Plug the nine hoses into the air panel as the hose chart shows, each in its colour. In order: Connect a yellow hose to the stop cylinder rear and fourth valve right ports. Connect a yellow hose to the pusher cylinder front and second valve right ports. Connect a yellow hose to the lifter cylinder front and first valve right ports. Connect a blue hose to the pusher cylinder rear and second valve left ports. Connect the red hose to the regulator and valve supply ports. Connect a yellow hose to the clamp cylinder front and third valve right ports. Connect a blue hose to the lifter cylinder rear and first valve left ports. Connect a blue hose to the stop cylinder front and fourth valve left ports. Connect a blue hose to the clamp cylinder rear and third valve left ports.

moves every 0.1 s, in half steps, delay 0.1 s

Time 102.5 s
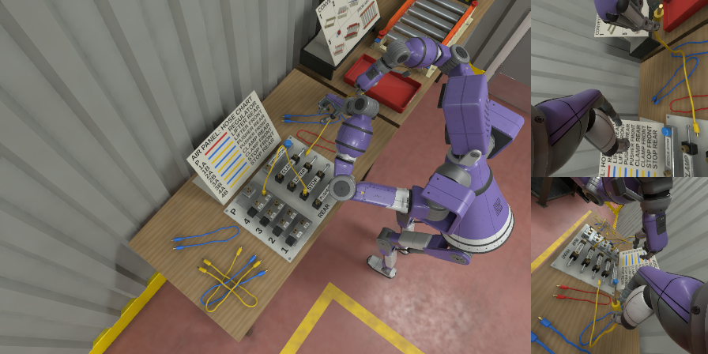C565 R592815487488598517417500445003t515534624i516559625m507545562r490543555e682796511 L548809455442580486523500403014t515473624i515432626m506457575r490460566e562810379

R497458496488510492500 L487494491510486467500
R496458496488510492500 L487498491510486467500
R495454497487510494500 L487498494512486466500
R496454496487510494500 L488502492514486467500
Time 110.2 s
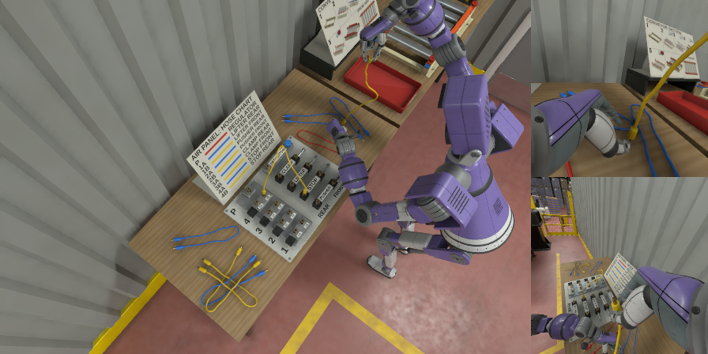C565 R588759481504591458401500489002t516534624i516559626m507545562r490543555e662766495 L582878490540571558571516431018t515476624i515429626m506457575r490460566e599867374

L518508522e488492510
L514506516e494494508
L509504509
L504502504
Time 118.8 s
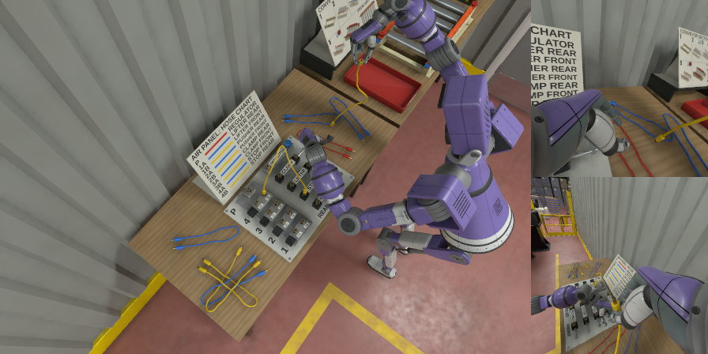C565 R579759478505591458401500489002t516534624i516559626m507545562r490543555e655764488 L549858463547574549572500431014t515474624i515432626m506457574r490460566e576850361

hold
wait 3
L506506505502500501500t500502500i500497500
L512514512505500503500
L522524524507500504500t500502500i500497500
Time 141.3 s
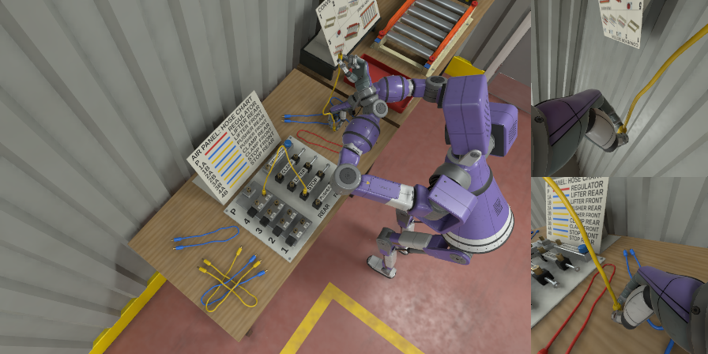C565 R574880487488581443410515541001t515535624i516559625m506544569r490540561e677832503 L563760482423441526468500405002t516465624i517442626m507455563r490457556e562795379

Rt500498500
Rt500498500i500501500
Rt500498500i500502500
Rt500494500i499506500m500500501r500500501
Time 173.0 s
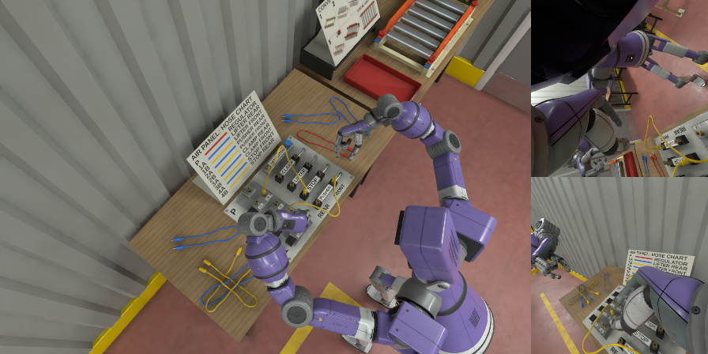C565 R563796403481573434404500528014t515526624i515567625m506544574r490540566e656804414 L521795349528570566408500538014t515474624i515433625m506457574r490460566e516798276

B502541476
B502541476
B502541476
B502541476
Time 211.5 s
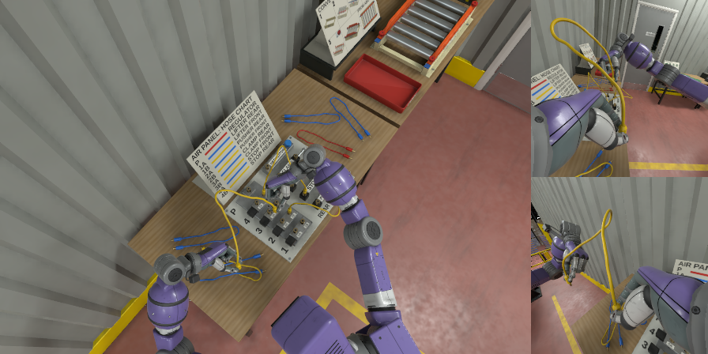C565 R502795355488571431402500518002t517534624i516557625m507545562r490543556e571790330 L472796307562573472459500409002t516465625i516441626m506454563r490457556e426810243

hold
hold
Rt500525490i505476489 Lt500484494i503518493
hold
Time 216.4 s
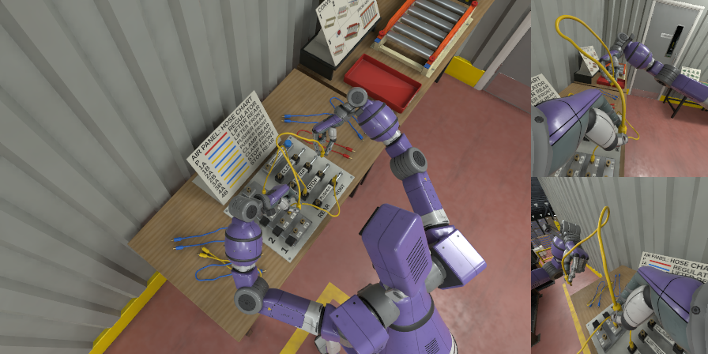C565 R546795408496571430400500506002t515534623i516557625m507545562r490543556e617790391 L522796357565573480471500404002t515465624i516441626m506454563r490457556e483810287

B507472506
B506475505
B506478505
Lt501484495 B505481504
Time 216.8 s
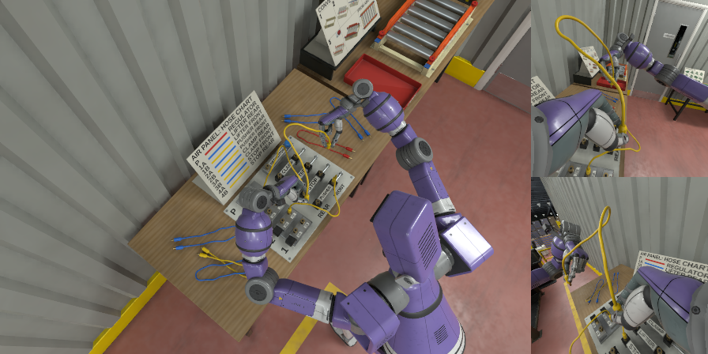C565 R552795416497571430400500504002t515534623i516557625m507545562r490543556e623790401 L528796365565573481472500404002t516465624i516441626m506454563r490457556e491810294

B504484503
B503487503
B502490502
B501494501
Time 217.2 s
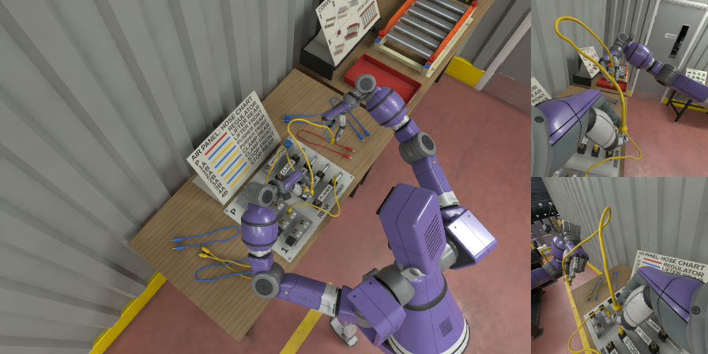C565 R555795421498571430400500503002t515534623i516557625m507545562r490543556e626790406 L532796369566573482473500404003t516465624i516441626m506454563r490457556e496810298

hold
hold
hold
hold
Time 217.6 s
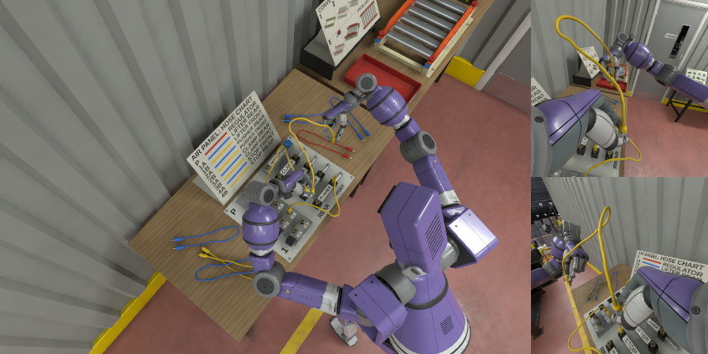C565 R555795421498571430400500503002t515534623i516557625m507545562r490543556e627790407 L532796370566573482473500404003t516465624i516441626m506454563r490457556e497810299

hold
Lt500483494
hold
hold
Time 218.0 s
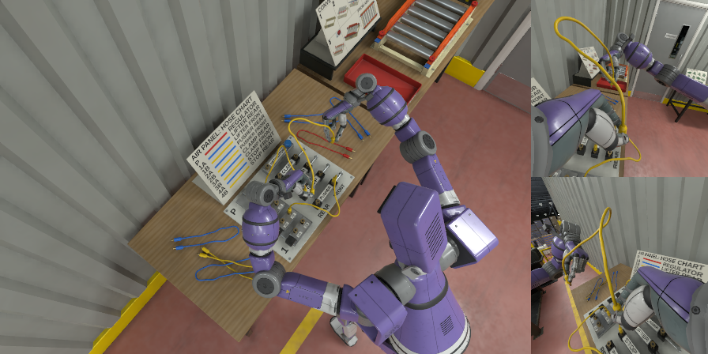C565 R555795421498571430400500503002t515534623i516557625m507545562r490543556e627790407 L532796370566573482473500404003t516465624i516441626m506454563r490457556e497810299

hold
hold
hold
hold
hold
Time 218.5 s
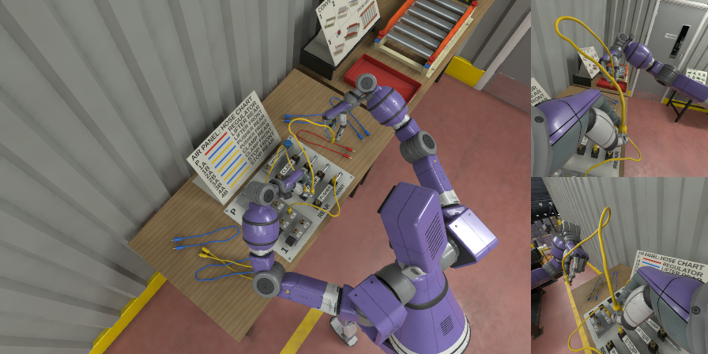C565 R555795421498571430400500503002t515534623i516557625m507545562r490543556e627790407 L532796370566573482473500404002t516465624i516441626m506454563r490457556e497810299

hold
hold
hold
hold
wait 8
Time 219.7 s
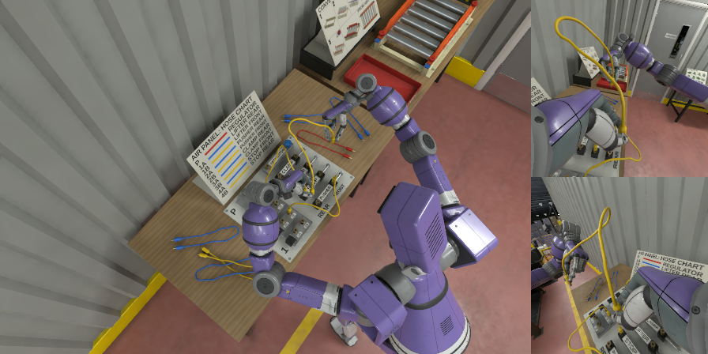C565 R555795421498571430400500503002t515534623i516557625m507545562r490543556e627790407 L532796370566573482473500404002t515465624i516441626m506454563r490457556e497810299

hold
hold
hold
Rt505524490
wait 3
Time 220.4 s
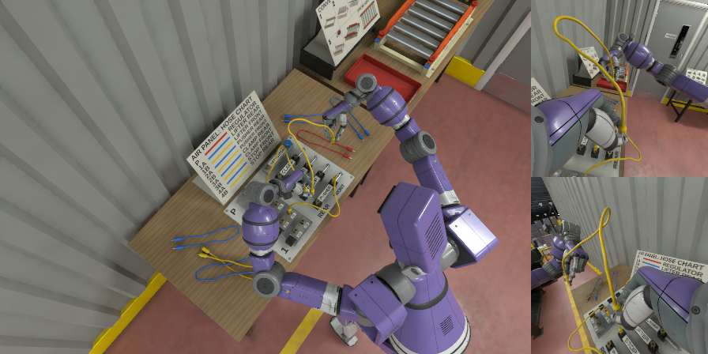C565 R555795421498571430400500503002t517534623i516557625m507545562r490543556e627790407 L532796370566573482473500404002t515465624i516441626m506454563r490457556e497810299

hold
Rt501524490
hold
hold
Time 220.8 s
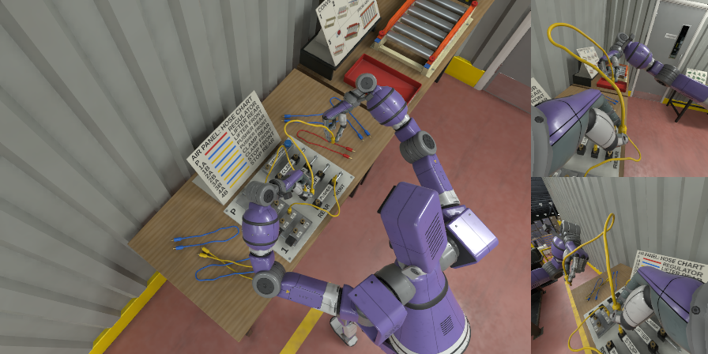C565 R555795421498571430400500503002t518534623i516557625m507545562r490543556e627790407 L532796370566573482473500404002t515465624i516441626m506454563r490457556e497810299

hold
hold
hold
hold
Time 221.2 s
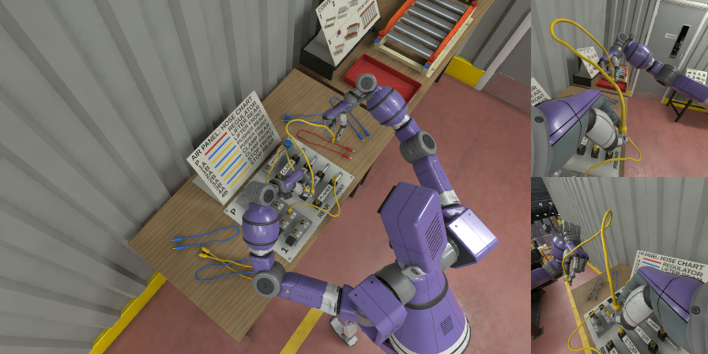C565 R555795421498571430400500503002t517534623i516557625m507545562r490543556e627790407 L532796370566573482473500404002t515465624i516441626m506454563r490457556e497810299

hold
hold
hold
hold
Rt500524490
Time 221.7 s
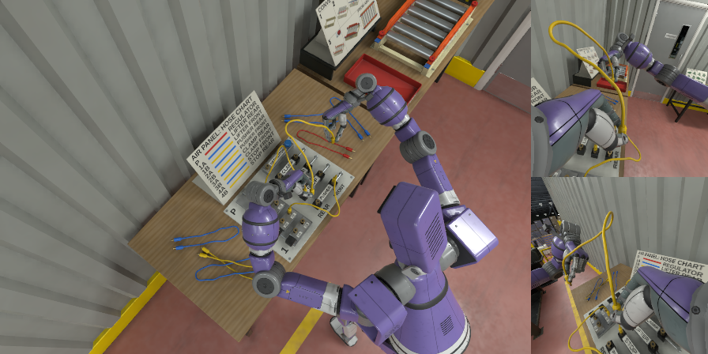C565 R555795421498571430400500503002t517534623i516557625m507545562r490543556e627790407 L532796370566573482473500404002t515465624i516441626m506454563r490457556e497810299

hold
hold
hold
hold
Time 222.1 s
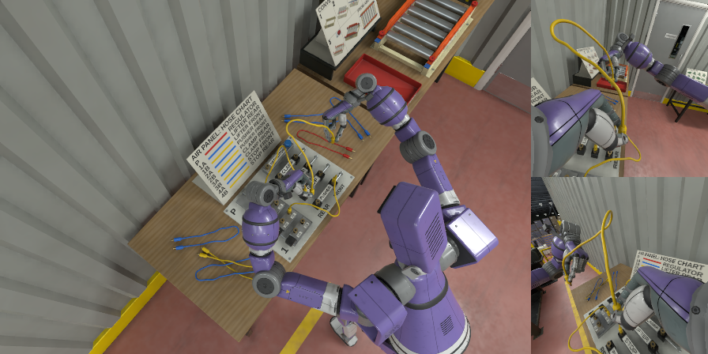C565 R555795421498571430400500503002t516534623i516557625m507545562r490543556e627790407 L532796370566573482473500404002t515465624i516441626m506454563r490457556e497810299

hold
hold
hold
hold
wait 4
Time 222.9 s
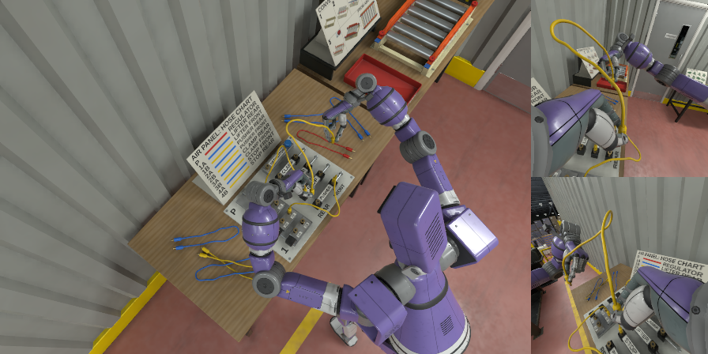C565 R555795421498571430400500503002t516534623i516557625m507545562r490543556e627790407 L532796370566573482473500404002t515465624i516441626m506454563r490457556e497810299

hold
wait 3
Lt502484495
hold
Rt500524490i505475488
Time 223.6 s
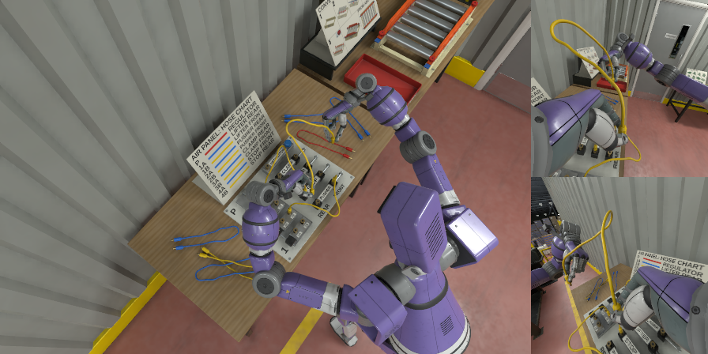C565 R555795421498571430400500503002t516534623i516557625m507545562r490543556e627790407 L532796370566573482473500404002t515465624i516441626m506454563r490457556e497810299

hold
hold
hold
hold
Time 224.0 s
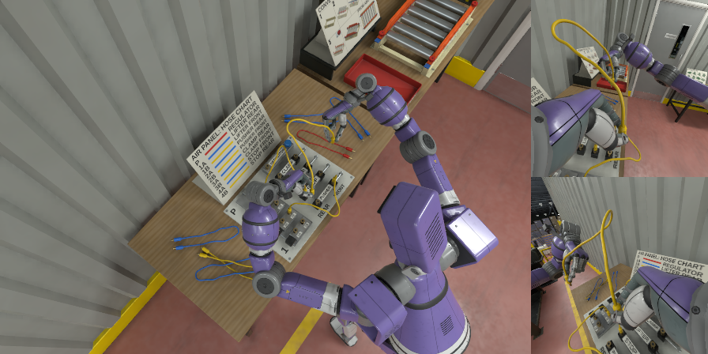C565 R555795421498571430400500503002t515534623i516557625m507545562r490543556e627790407 L532796370566573482473500404003t515466625i516441626m506454563r490457556e497810299

hold
hold
hold
hold
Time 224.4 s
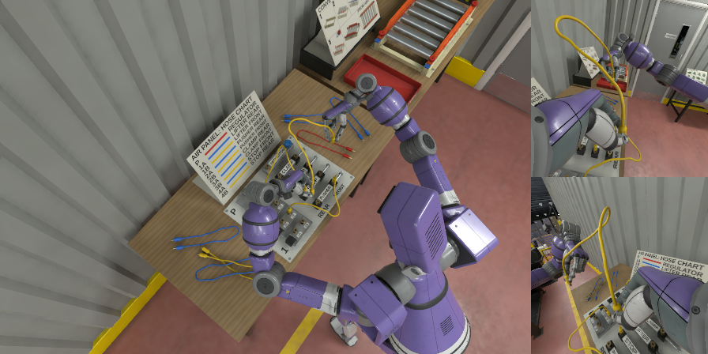C565 R555795421498571430400500503002t515534623i516557625m507545562r490543556e627790407 L532796370566573482473500404003t515466625i516441626m506454563r490457556e497810299

hold
hold
hold
hold
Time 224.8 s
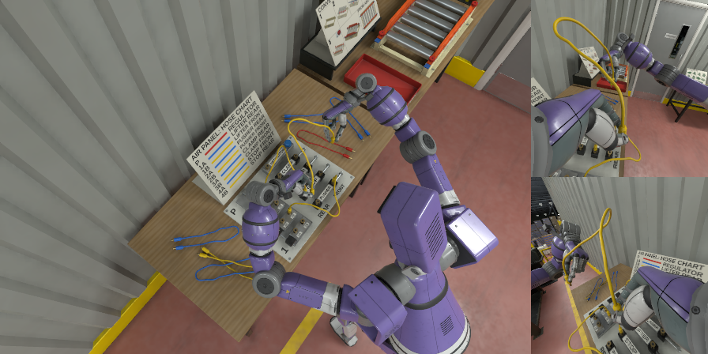C565 R555795421498571430400500503002t515534623i516557625m507545562r490543556e627790407 L532796370566573482473500404003t516466625i516441626m506454563r490457556e497810299

hold
hold
hold
hold
hold
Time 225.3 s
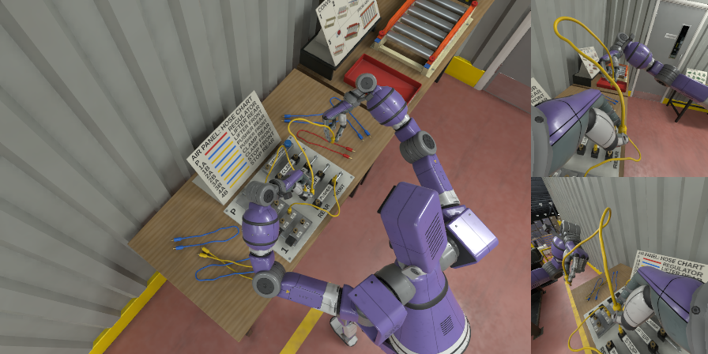C565 R555795421498571430400500503002t515534623i516557625m507545562r490543556e627790407 L532796370566573482473500404003t516466625i516441626m506454563r490457556e497810299

hold
hold
hold
hold
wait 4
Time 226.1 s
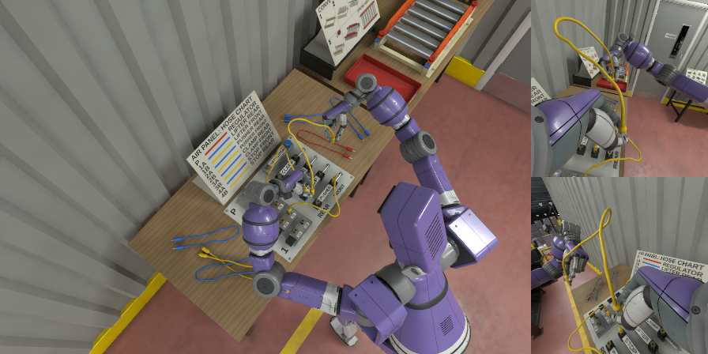C565 R555795421498571430400500503002t515534623i516557625m507545562r490543556e627790407 L532796370566573482473500404003t516466625i516441626m506454563r490457556e497810299

hold
hold
hold
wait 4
Rt503524491
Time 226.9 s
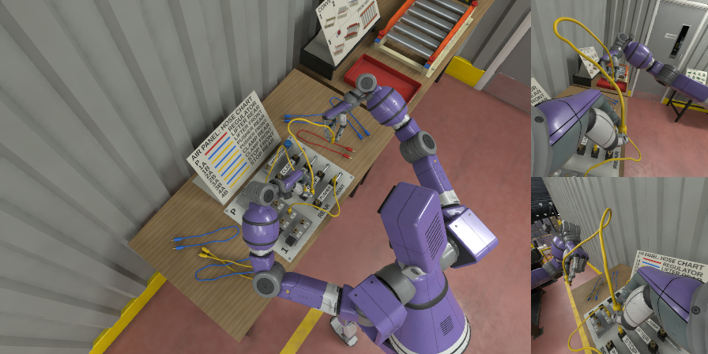C565 R555795421498571430400500503002t515534623i516557625m507545562r490543556e627790407 L532796370566573482473500404003t516466625i516441626m506454563r490457556e497810299

hold
hold
hold
hold
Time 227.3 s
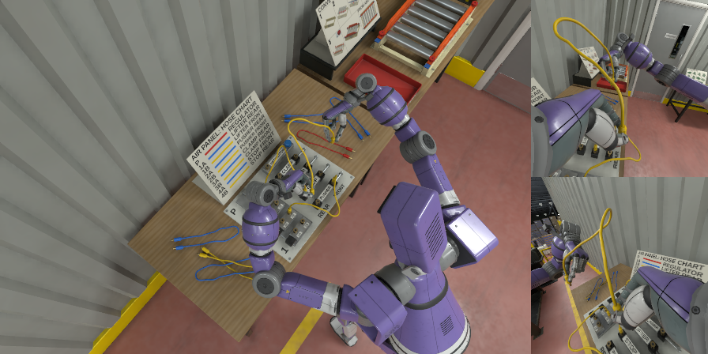C565 R555795421498571430400500503002t515534624i516557625m507545562r490543556e627790407 L532796370566573482473500404003t516466625i516441626m506454563r490457556e497810299

hold
R498508504500502500500 L500508500500496500500
R495520506500506500500 L498520499502490501500
R490538511499510502500 L497538496501482503500
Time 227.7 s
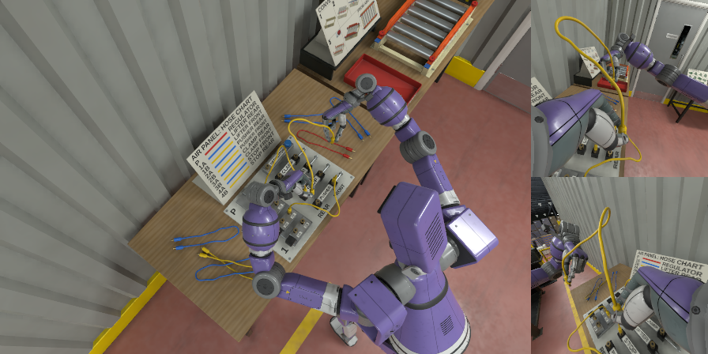C565 R555796422497571430400500504002t515534624i516557625m507545562r490543556e627790407 L533797370566573483475500403003t516466625i516441626m506454563r490457556e496810299

R486552515499514502500 L496552496501474503500
R484560519497518501500 L496560494501468503500
R483566521497520501500 L496566494503464504500
R483570521499520502500 L498570495503464504500
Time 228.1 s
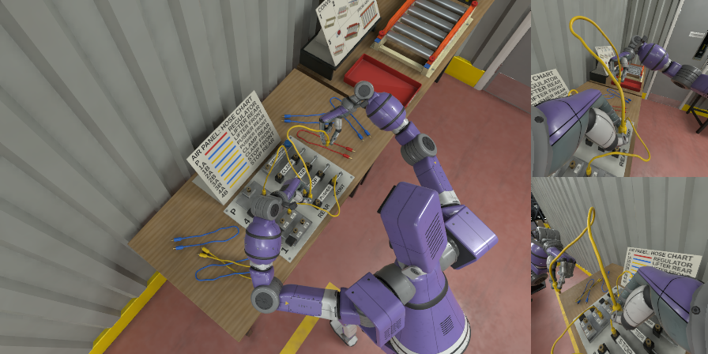C565 R551808425489570430401500515002t515534624i516557625m507545562r490543556e631798409 L532808369566575497495501400003t516466625i516441626m506454563r490457556e495816288

R481570520499520502500 L497570496503464504500
R481570520498520504500e521538502 L496570496501464503500
R481570520498520504500 L496570494501464503500
R483572521499522502500 L498572495503464504500
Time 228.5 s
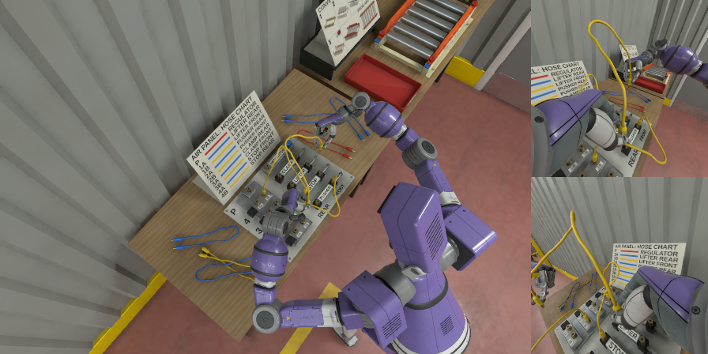C565 R547822429478569431404498529002t515534624i516557625m507545562r490543556e635807410 L531823369563576515521502402003t516466625i516441626m506454563r490457556e495821273

R483570521497522501500 L498570495503466504500
R481570520497520501500 L498570495503466504500
R481570520499520502500 L500570496501464503500
R483568516499518502500 L500566496501470503500
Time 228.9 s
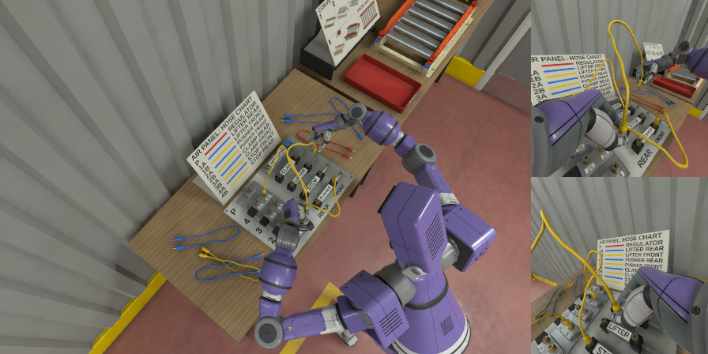C565 R543837434468568434410499543002t515534624i516557625m507545562r490543556e637815409 L530838369555577532545505411003t516466625i516441626m506454563r490457556e498823262

R488566514499514502500 L499564497501476503500t501482494i503519493e511518483
R491562509500510500500 L498562499501484503500t501483494i502517493e511520487
R496560504500506500500 L498560499501490503500e511522492
R497552501 L500554500i503517493e510520494
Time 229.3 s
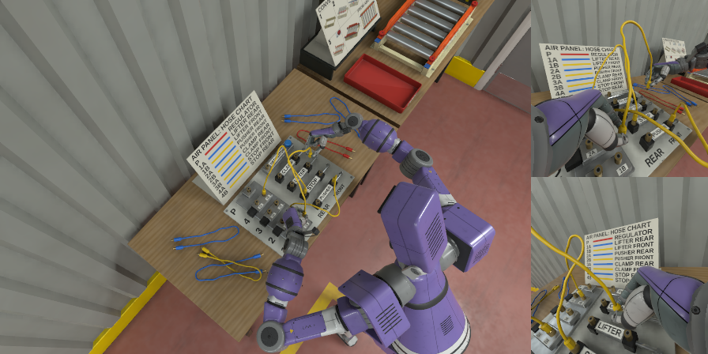C565 R540851436461567437414498551002t515534624i516557625m507545562r490543556e636822407 L530851369548578540559506419003t515466625i516441625m506454563r490457556e500827257

R500546500 L500546500
R500534500 L500534500
R500524500 L500524500
hold
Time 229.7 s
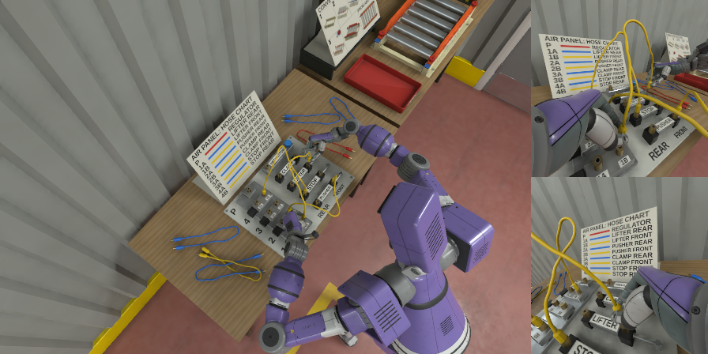C565 R540860436461567437414498551002t515534624i516557625m507545562r490543556e635826405 L530860369547578541559506420003t515466625i516441625m506454563r490457556e502831256

hold
Rt504525490
L500500500
hold
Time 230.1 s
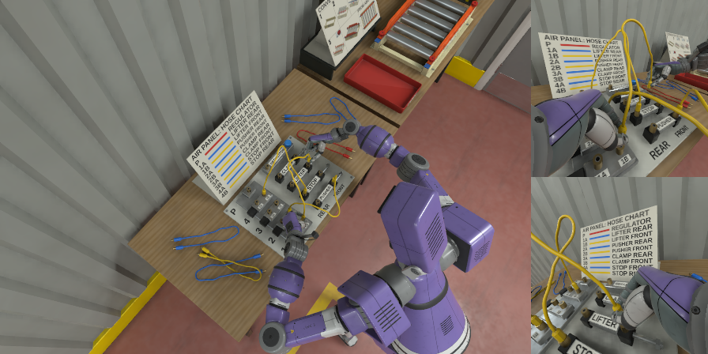C565 R540861436461567437414498551002t515534624i516557625m507545562r490543556e634827405 L530861369547578541559506420003t515466625i516442625m506454563r490457556e502832256

hold
hold
hold
hold
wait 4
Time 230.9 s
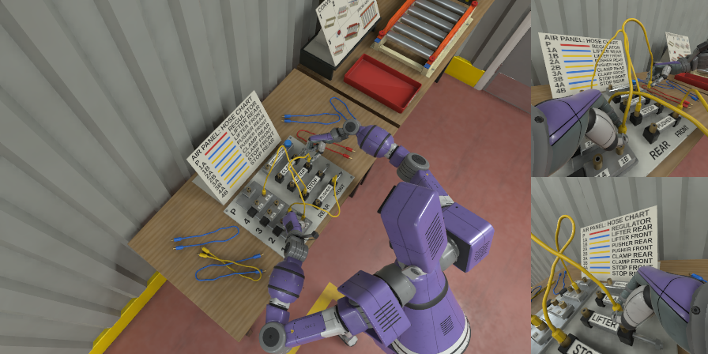C565 R540860436461567437414498551002t515534624i516557625m507545562r490543556e634827405 L530861369547578541559506420003t515466625i516442625m506454563r490457556e502832256

hold
hold
hold
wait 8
Rt505525490i505476489
